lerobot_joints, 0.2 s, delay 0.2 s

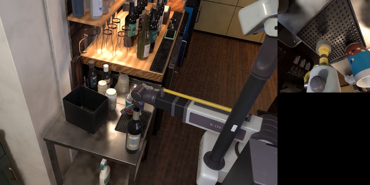R joints -75 82 41 74 0 -82 -81, 200 571 68, 0 0 -100, 41 91 0, 0. Torso joints 680. Camera -696 399 1046, 75 15 -65, 27 -96 9
{"j1.pos": -75.4, "j2.pos": 82.4, "j3.pos": 40.7, "j4.pos": 74.0, "j5.pos": -0.3, "j6.pos": -82.3, "j7.pos": -80.5, "grip.pos": 0, "t1.pos": 680.0}

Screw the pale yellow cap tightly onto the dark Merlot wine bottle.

{"j1.pos": -75.8, "j2.pos": 89.3, "j3.pos": 37.1, "j4.pos": 69.5, "j5.pos": -0.2, "j6.pos": -89.1, "j7.pos": -97.0, "grip.pos": 0, "t1.pos": 680.1}
